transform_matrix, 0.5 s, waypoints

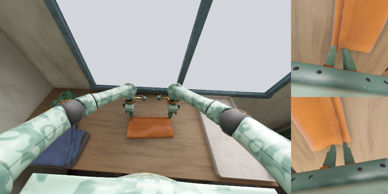R 490 -138 852, -16 0 -99, 99 -1 -16, 19. L 482 116 851, -16 0 -99, -99 1 16, 18. Base. Head 3 50. Camera 112 4 1480, 64 3 -77, 5 -100 0
right matrix: 0.013 0.987 -0.158 0.490 1.000 -0.013 0.000 -0.138 -0.002 -0.158 -0.987 0.852; gripper: 0.019
left matrix: -0.014 -0.987 -0.160 0.482 -1.000 0.014 0.001 0.116 0.001 0.160 -0.987 0.851; gripper: 0.018
base: 0.000 0.000 0.000
head: 0.051 0.871

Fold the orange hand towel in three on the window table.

right matrix: 0.012 0.995 -0.097 0.466 1.000 -0.012 -0.003 -0.132 -0.005 -0.097 -0.995 0.821; gripper: 0.009
left matrix: -0.014 -0.995 -0.097 0.450 -1.000 0.014 -0.003 0.112 0.004 0.097 -0.995 0.822; gripper: 0.009
